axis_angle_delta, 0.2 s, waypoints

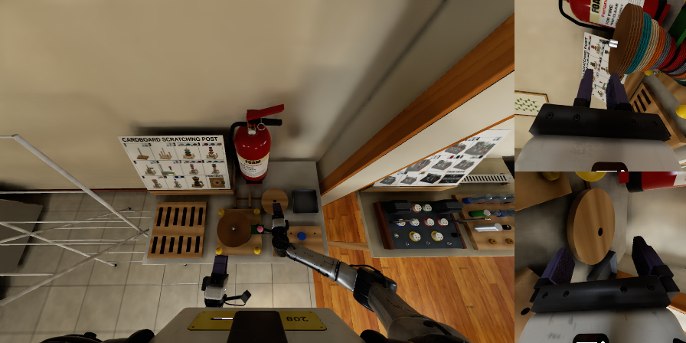R 334 -94 39, 85 4 -52, 52 2 85, 94. L 146 124 251, 100 -9 0, 0 -1 -100, 24. Base. Head 0 69. Camera 216 0 914, 36 0 -93, 0 -100 0

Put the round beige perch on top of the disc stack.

right position: 0.2 0.0 -1.0; rotation: 0.01 0.81 0.58 0.5
left position: 0.0 0.0 0.1
base: 0.0 0.0 0.0
head: 0.3 0.0
